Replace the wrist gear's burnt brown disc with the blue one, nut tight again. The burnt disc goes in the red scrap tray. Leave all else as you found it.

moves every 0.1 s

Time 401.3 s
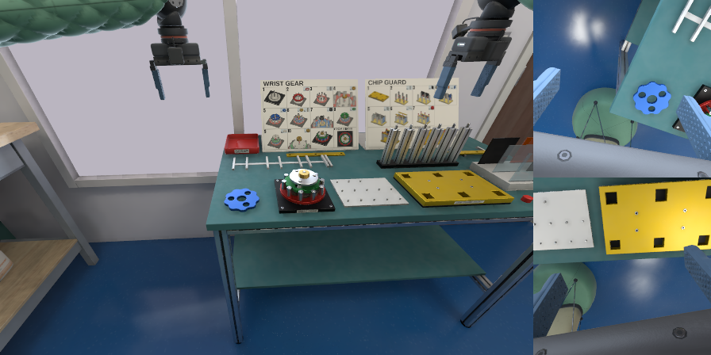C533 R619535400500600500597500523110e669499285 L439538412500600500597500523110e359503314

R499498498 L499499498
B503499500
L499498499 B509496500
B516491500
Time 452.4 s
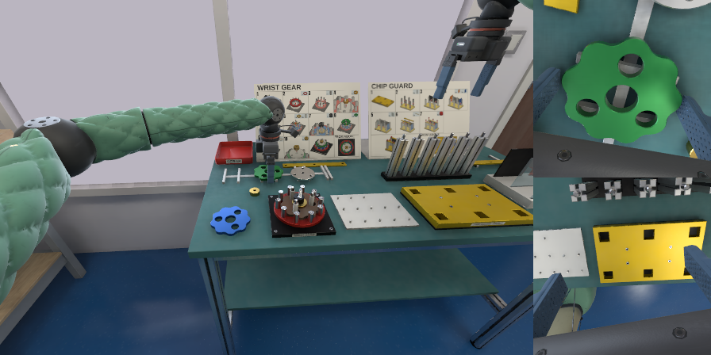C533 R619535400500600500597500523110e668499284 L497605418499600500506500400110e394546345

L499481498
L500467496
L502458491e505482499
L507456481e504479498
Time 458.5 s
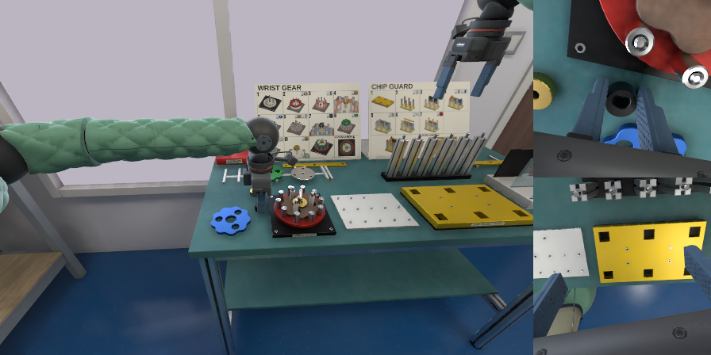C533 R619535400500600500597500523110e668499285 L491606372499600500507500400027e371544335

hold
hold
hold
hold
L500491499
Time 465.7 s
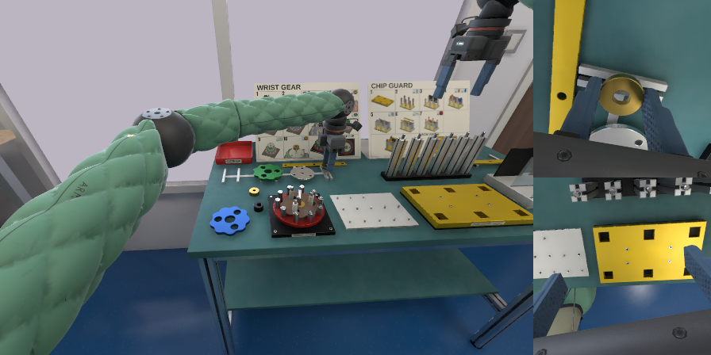C533 R618535400500600500597500523110e667498284 L549602421499600500507500400039e443544351

L499509499500500500514
hold
hold
hold
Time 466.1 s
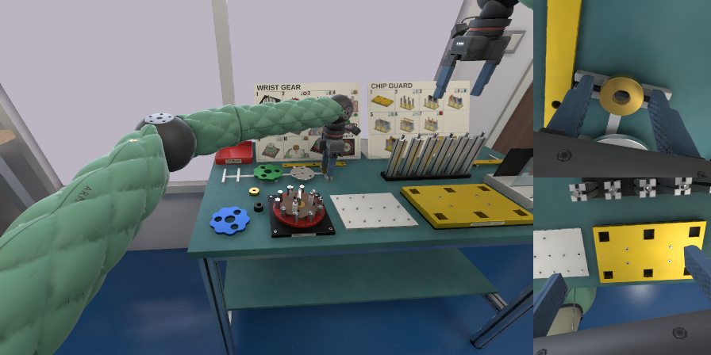C533 R618535400500600500597500523110e667498284 L549605421499600500507500400053e443546351

hold
hold
L499491498
L499482498
L498469496e507489498
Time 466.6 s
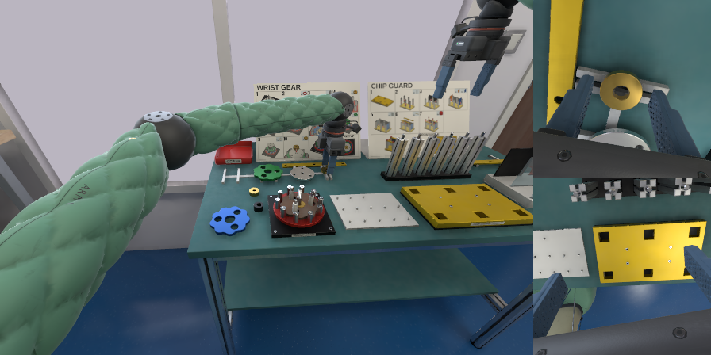C533 R618535400500600500597500523110e667498284 L549601421499600500507500400053e443544351

L495459493e503481497
L489456483e490480497
L483463471500500500540e478485498
L478475463500500500540e469489498
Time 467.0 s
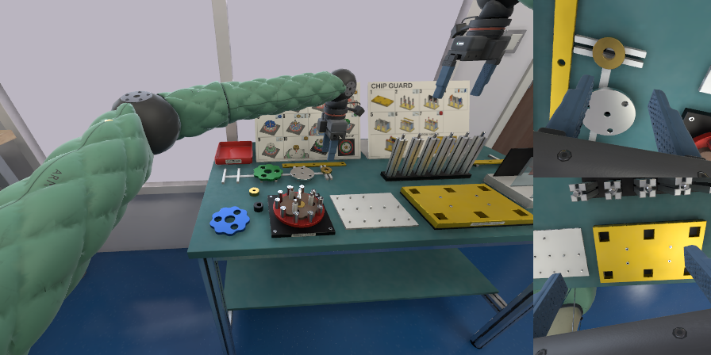C533 R618535400500600500597500523110e667498284 L545585414499600501506501400054e435534350

L475485458499500500540e466494498
L474490456499500500534e465496497
L474492455e465498496
L473493454e465499495
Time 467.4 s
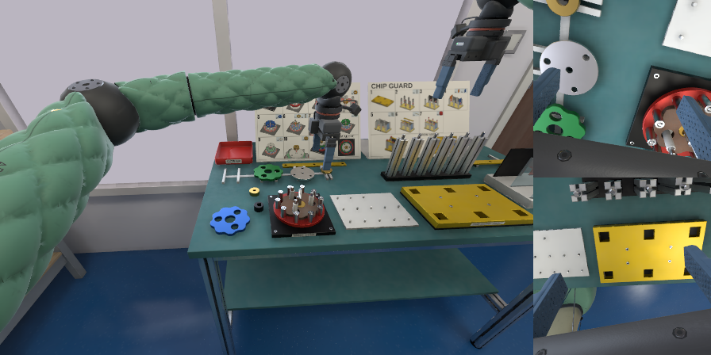C533 R618535400500600500597500523110e668499284 L534580396499600501506501400110e417530348

L473494455e468500495
L473495454e469499494
L474497455e469500493
L475503457e472505494
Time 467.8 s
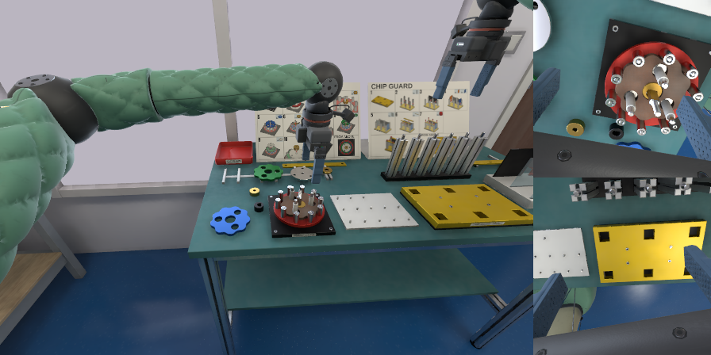C533 R618535400500600500597500523110e668499285 L523579377499600501506501400110e401528344

L477511460e474509495
L485522474e485515499
L494528490e497519503
L499524498499500500500e502517504
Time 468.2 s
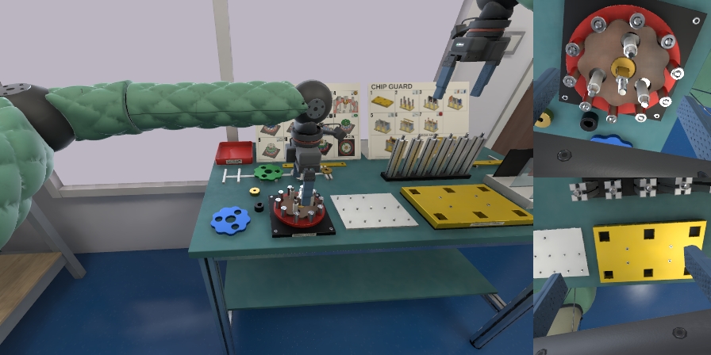C533 R619535400500600500597500523110e668499285 L517587367499600501506501400110e394532343

L500515499
L499505498
L499500498
hold
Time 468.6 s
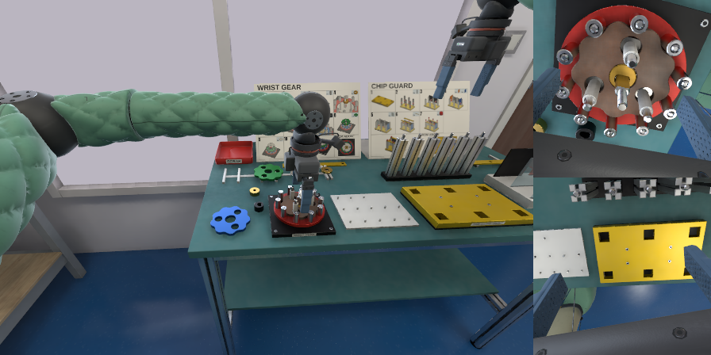C533 R618535400500600500597500523110e668499285 L517591366499600500506500400110e393534343

hold
hold
L499501499
L499503499
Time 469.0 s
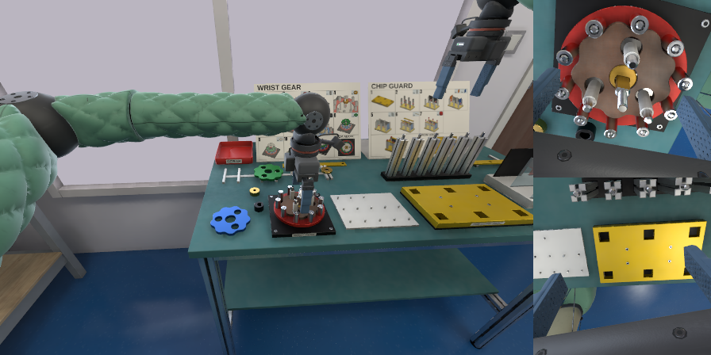C533 R618535400500600500597500523110e668499285 L517592367499600500506500400110e393534343

L499504499
L500504499
L500504498
L499504498
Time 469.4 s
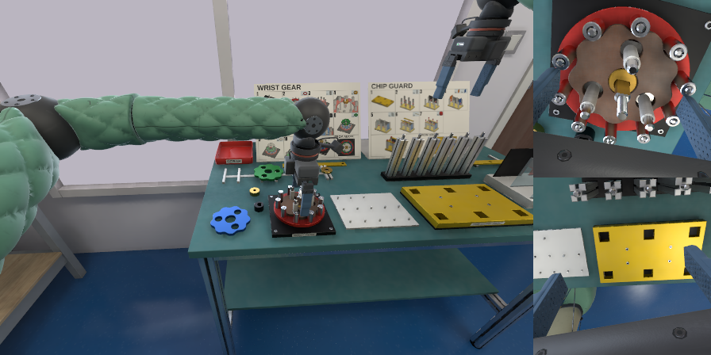C533 R618535400500600500597500523110e668499285 L517594366499600500506500400110e393536344

L499504499
L499504499
L500505499
L500505499
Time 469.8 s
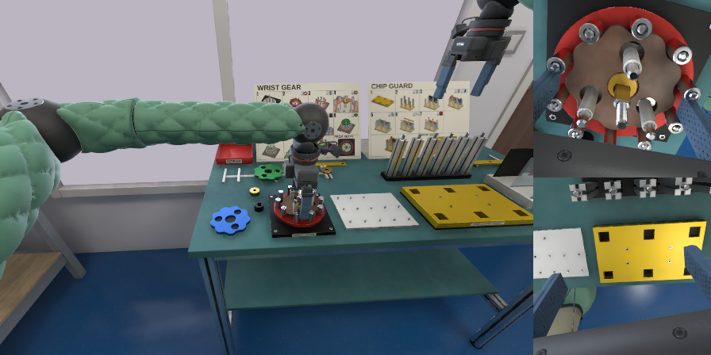C533 R618535400500600500597500523110e668499285 L517597367499600500506500400110e393537344

L499504499
L499503499
L499503499
L500503499
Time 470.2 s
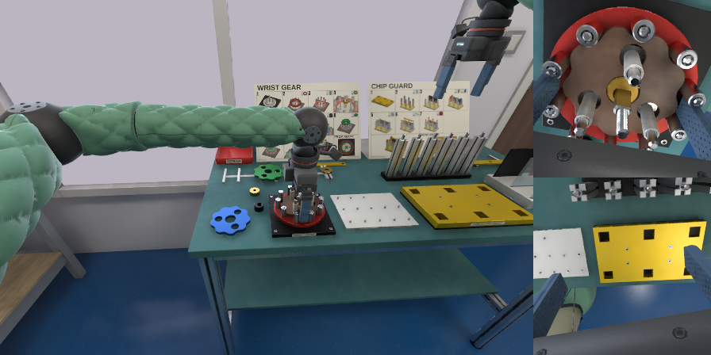C533 R618535400500600500597500523110e668499285 L517599367499600500506500400110e393538344

hold
L499499499
L499498499500500500482
hold
hold
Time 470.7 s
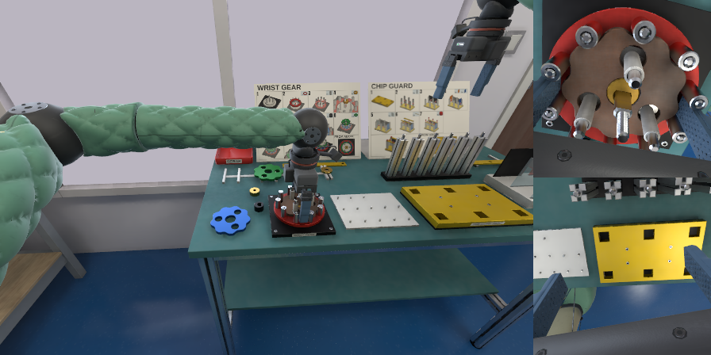C533 R618535400500600500597500523110e668499285 L517599367499600500506500400105e393539344

hold
hold
hold
L499492498
L499486498
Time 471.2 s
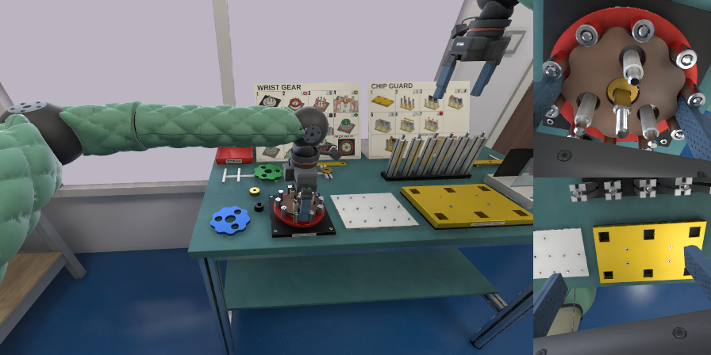C533 R618535400500600500597500523110e668499285 L517598366499600500506500400105e393538344

L499480499e504492500
L500477499e503488499
L500475499
L499476499
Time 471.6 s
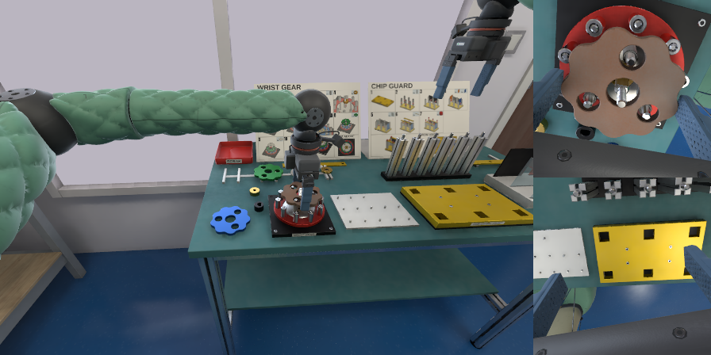C533 R618535400500600500597500523110e668499285 L517588367499600500506500400105e393533343

L499472500
L497471503
L488475517500497500500
L479481532500494500500e493496497
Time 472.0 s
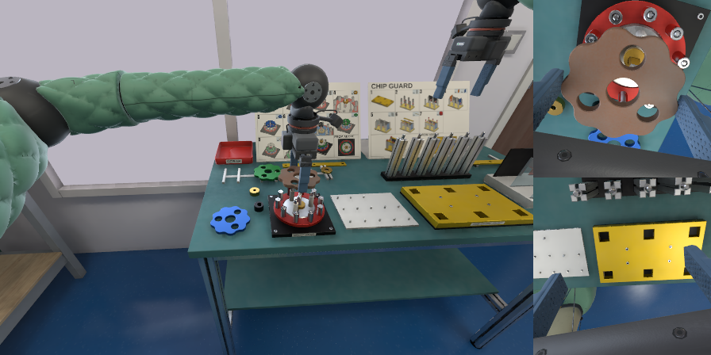C533 R618535400500600500597500523110e668499285 L514578372499600500509500400105e392528342

L473491542500492500500e490501497
L472498544501492500500e493506499
L472502544501492500500e494509500
L472502544501492500500e497508501
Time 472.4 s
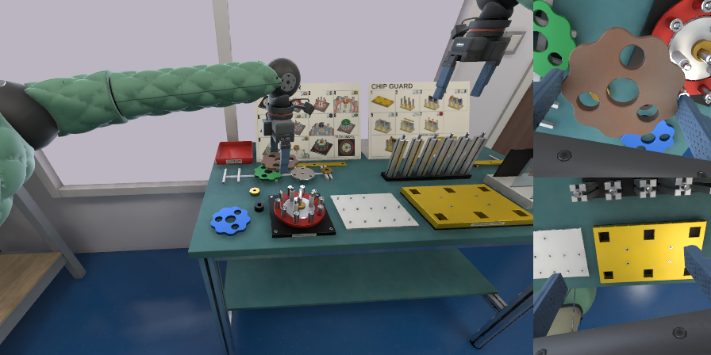C533 R619536400500600500597500523110e668499285 L502578391500600499521500402105e387529340

L472502544501493500500e498509501
L472502544501492500500e501508502
L472502543500492500500e504507503
L471501545500492500500e508507505
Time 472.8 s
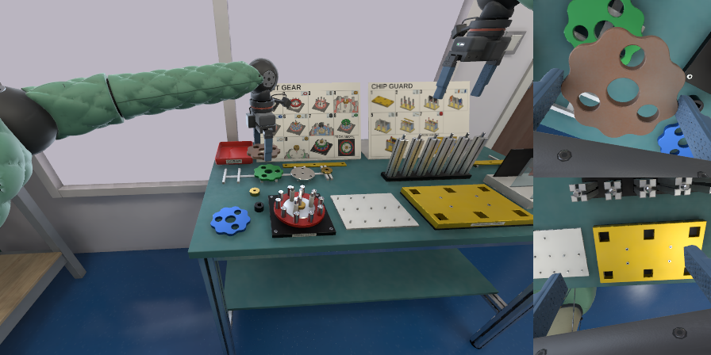C533 R619535400500600500597500523110e668499284 L490580411500600499532499405105e385531340

L472502545501492500500e509508505
L472502544501492500500e511509506
L472502544501492500500e514509507
L472502545501492500500e518508508
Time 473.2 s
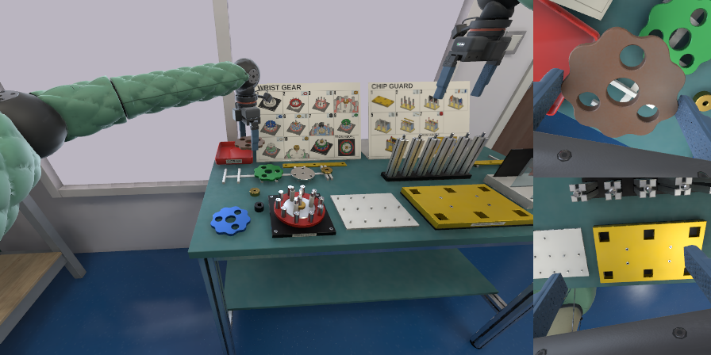C533 R619535400500600500597500523110e668499284 L478581430500600499544499410105e388533341

L473503544501493501500e522509509
L472504544501492501500e525510510
L473509543501492500500e528512511
L476515540501493500500
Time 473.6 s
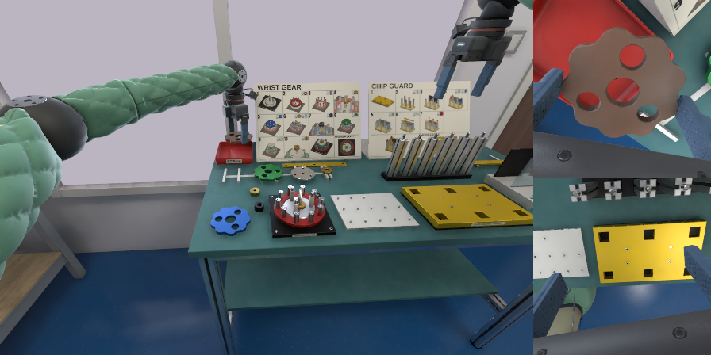C533 R619535400500600500597500523110e668499284 L467585450500600499554499416105e395536344

L481523529501495500500
L488527518501497500500
L494521508
L499513501
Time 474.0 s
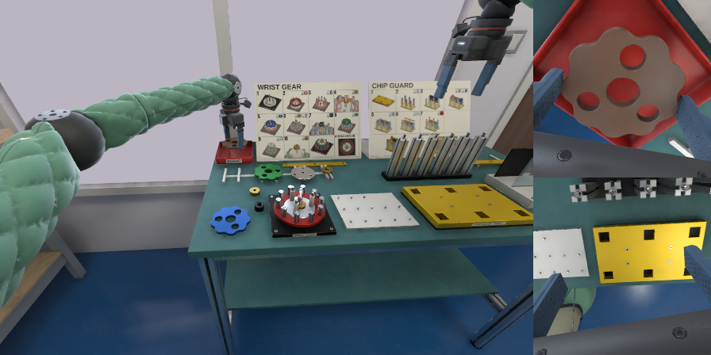C533 R619535400500600500597500523110e668499284 L462595457500600499557499418105e399543346

L500504498
L500500498
hold
hold
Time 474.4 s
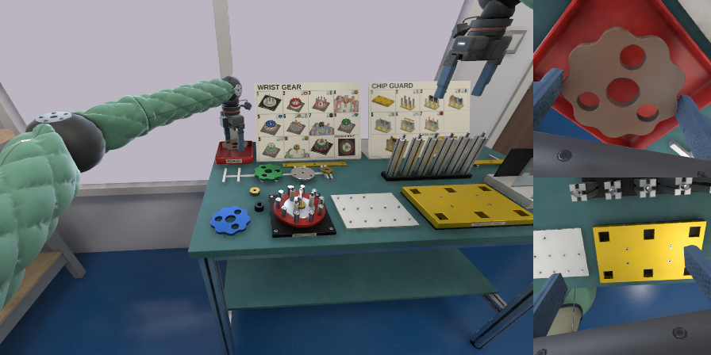C533 R619535400500600500597500523110e668499284 L462596457500600500557500418105e399544346

L501505499
L502511498
L502516498e511512504
L500517498e511512505
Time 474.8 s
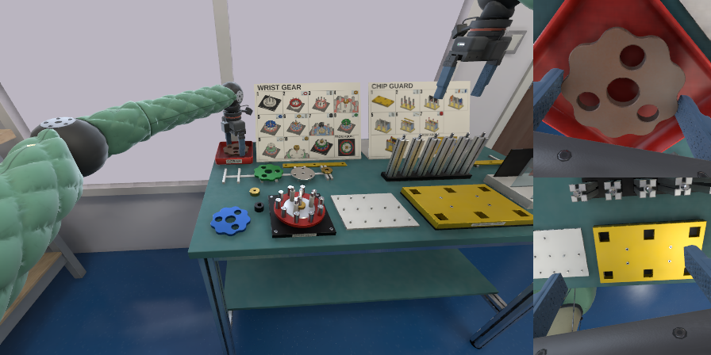C533 R619536400500600500597500523110e668499284 L463603457500600499557500418105e399547346

L500513498e511510504
L499508498501500500510
L500501499
L499499499500500500500
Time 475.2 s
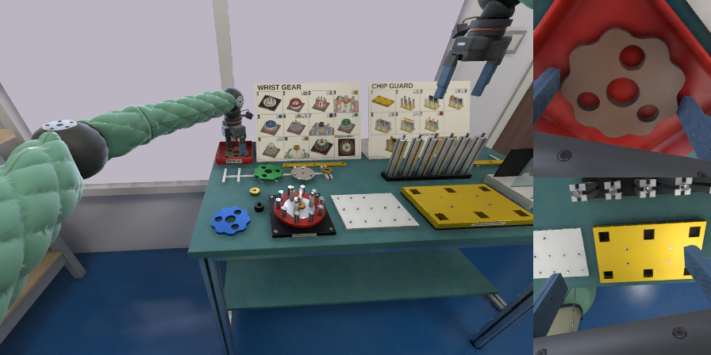C533 R619535400500600500597500523110e668499284 L463606457500600500557500418110e399548347

hold
hold
hold
hold
L500490498
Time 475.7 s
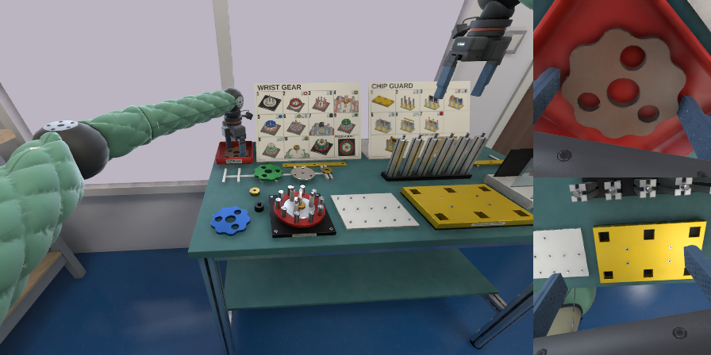C533 R619535400500600500597500523110e668499284 L463606457500600500557500418110e399548347

L500479497
L500465493500499500500
L500458486500498500500
L501464471500496500500e486484494
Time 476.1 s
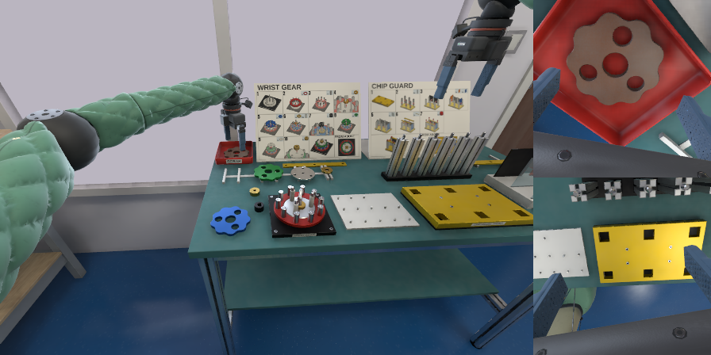C533 R619535400500600500597500523110e668499284 L464592453500600500558500419110e397542345

L502475456500494500500e472484488
L502488447500494500500
L503495445500494500500
L504499444499493499500e471502488
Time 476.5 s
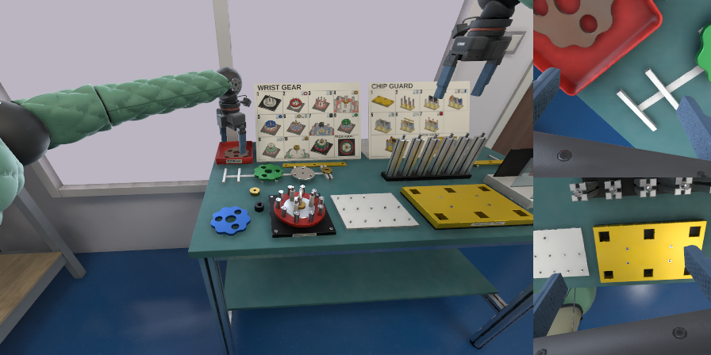C533 R619535400500600500597500523110e668499284 L465587431499600501566501425110e380536339

L504499445499493499500e475498488
L504499444499493500500e477499488
L504499443499493500500e478500488
L504499443499493499500e479501488
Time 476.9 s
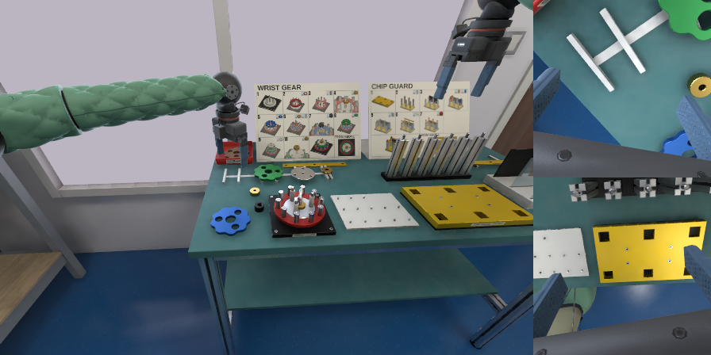C533 R619536400500600500597500523110e668499284 L467587408499600501573501432110e367534332

L504499443499493499500e481499488
L504500443499493500500e483500489
L504500444499493500500e485499490
L504500444499493499500e486500490
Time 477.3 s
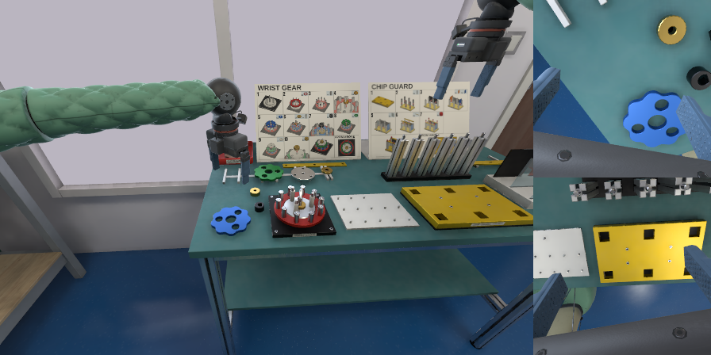C533 R619536400500600500597500523110e668499285 L469587384499600501580501440110e358532325

L503502444499493499500e488500491
L503510447499493500500e489504493
L503519451499494500500e492508496
L502528465499496500500
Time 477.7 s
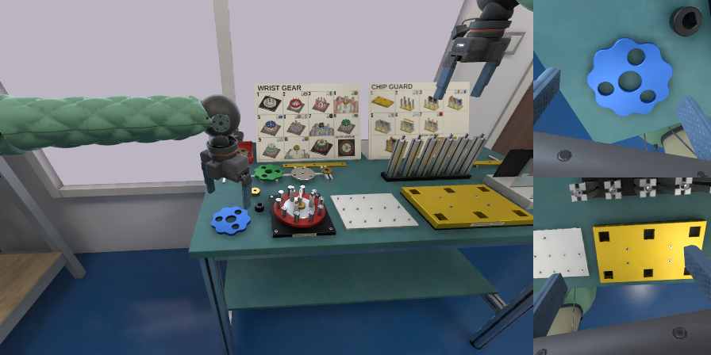C533 R619536401500600500597500523110e668499285 L470593363499600501585501448110e352532321

L501531480499498500500
L501527491
L500516497
L500506498
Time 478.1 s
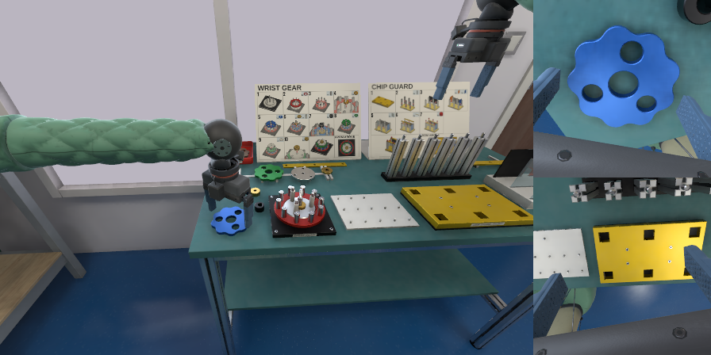C533 R619536400500600500597500523110e668499285 L471603359499600500586501449110e351538321

hold
L499499499
hold
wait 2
L500499499
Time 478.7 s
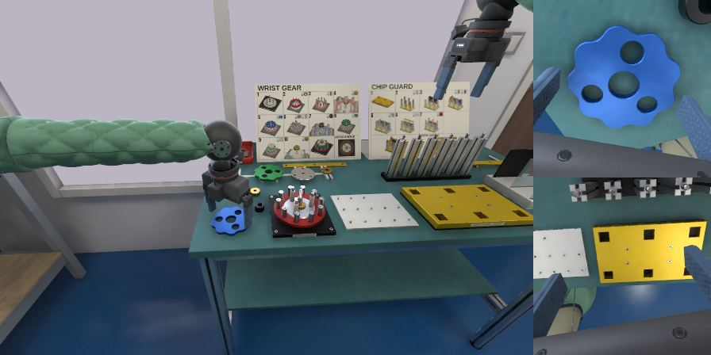C533 R619536400500600500597500523110e668499285 L471603360499600500586500449110e351539321

L500501499500499500500
L500503499
L499504499
L499503499
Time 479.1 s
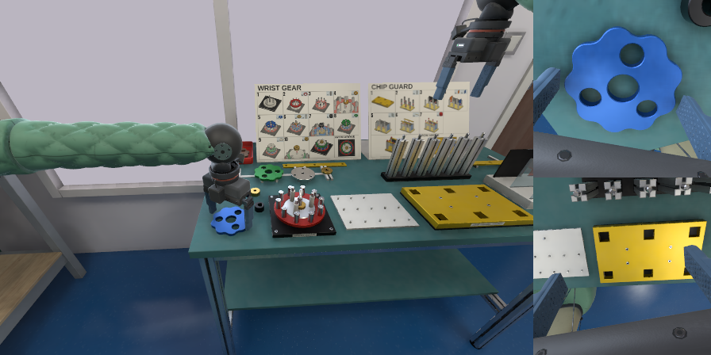C533 R619536400500600500597500523110e668499285 L471605360499600499586500450110e351540322

L499503499
L500503499
L500503499
L499502499
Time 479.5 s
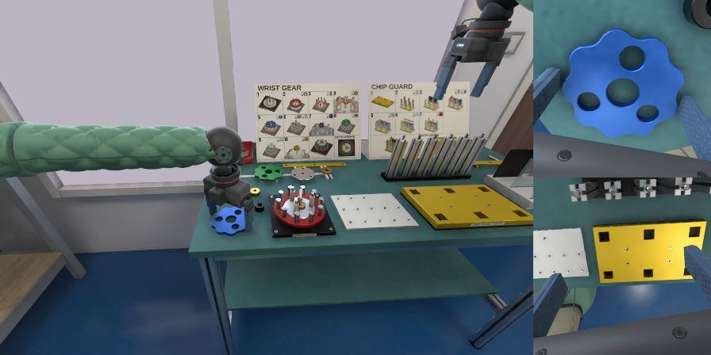C533 R619536400500600500597500523110e668499285 L471607360499600499586500449110e352541322

hold
hold
L500498498500500499482
hold
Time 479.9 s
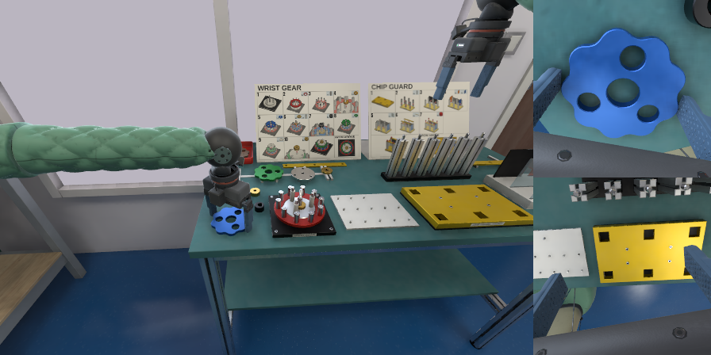C533 R619536400500600500597500523110e668499285 L471607360500600499586500449105e351541322

hold
hold
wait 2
L499492499
L500482499e504491501
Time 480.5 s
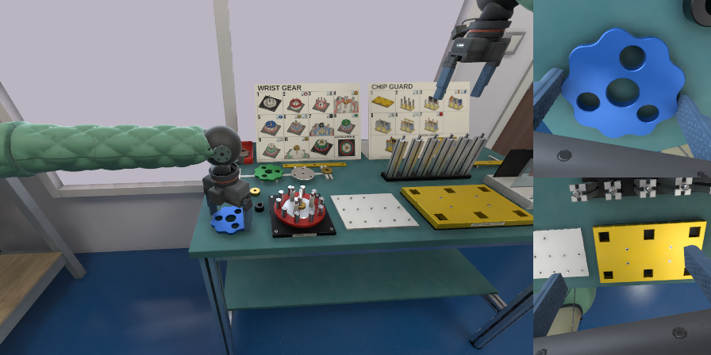C533 R619536400500600500597500523110e668499285 L471605359500600499586500449105e351541321

L501468500501501500500e505482500
L504457500501503500500e507479501
L513454501500508500500e515480507
L525458503500515500500
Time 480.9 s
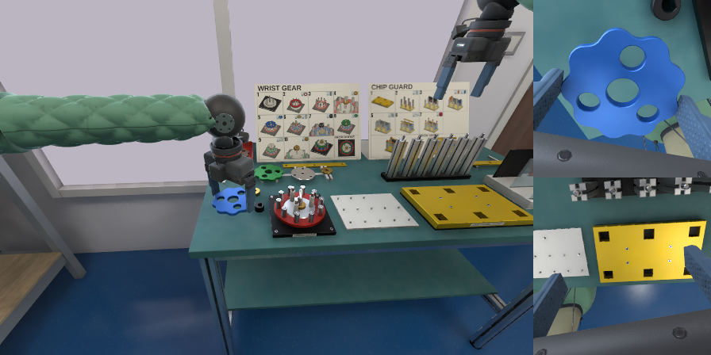C533 R619535400500600500597500523110e669499285 L475588360500600500581500442105e354531322

L537469504500522501500
L545479506500527500500
L548487506500529500500e546500528
L550489506500530500500e548501527
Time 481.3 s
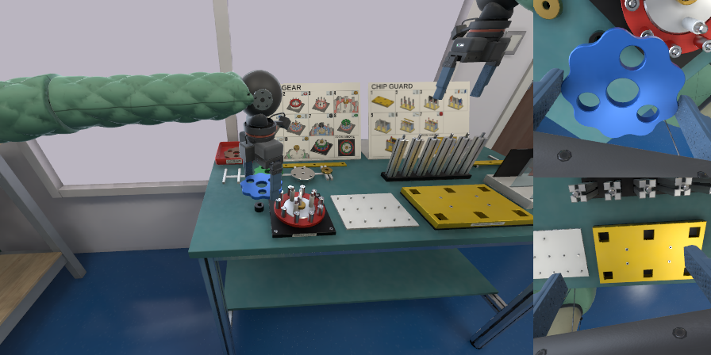C533 R619536400500600500597500523110e668499285 L495580363499600499552500414105e370528331

L550492506501531500500e551504526
L547495506501529499500e546507522
L542501505500525499500e542509519
L532506503500519500500e534511515
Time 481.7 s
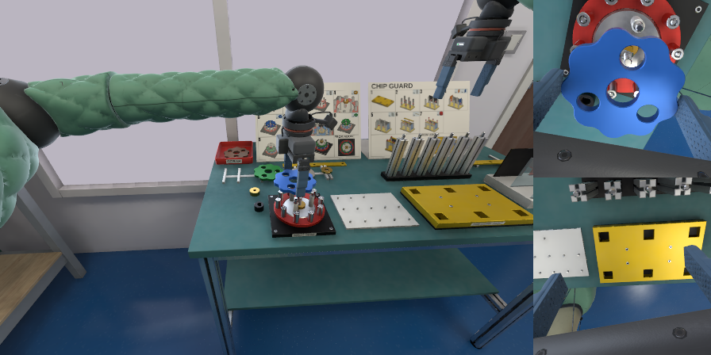C533 R619535400500600500597500523110e668499285 L514580366499600499514500401105e389529341

L518509501501512500500e521511510
L507508500501505499500e509508505
L501504499e504507503
L499500499
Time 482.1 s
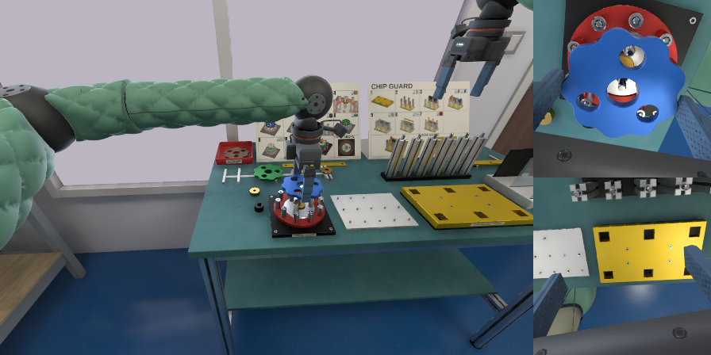C533 R618535400500600500597500523110e668499285 L517583366500600500506500400105e393531343

L499498499500500500500
hold
hold
L499500499
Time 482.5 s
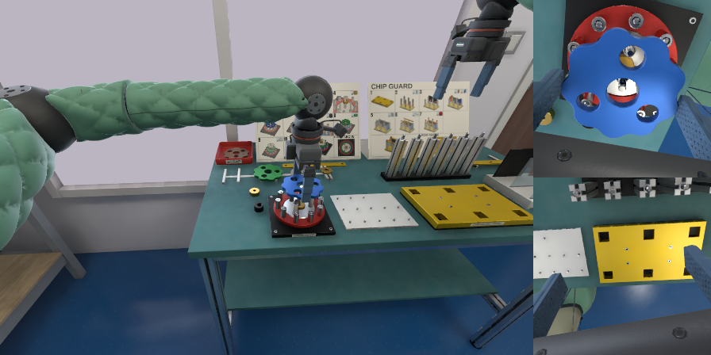C533 R618536400500600500597500523110e668499285 L517583367500600500506500400105e393532343

L499502499
L499504499
L499504499
L500503499
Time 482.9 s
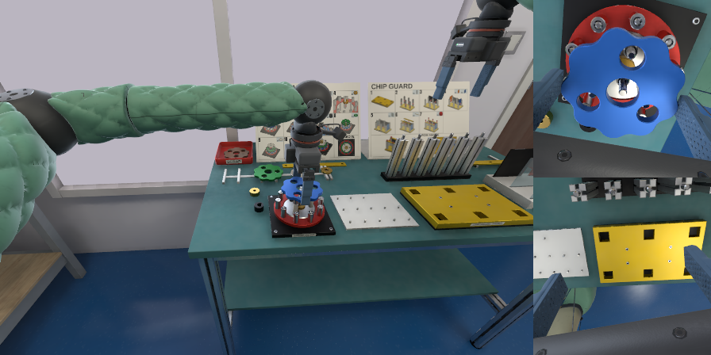C533 R618536400500600500597500523110e668499285 L517586367500600500506500400105e393533343

L500503498
L499503498
L499503499
L499504499
